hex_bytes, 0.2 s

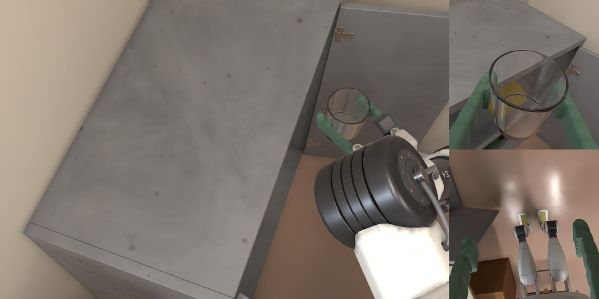R 671 700 116, 0 100 0, 94 0 -35, 124. L 213 919 531, -38 41 83, 91 0 42, 75. Camera 1413, -2 90 44, 100 2 0

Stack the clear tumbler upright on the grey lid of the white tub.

8058098FA80080080000071B803869800800800765
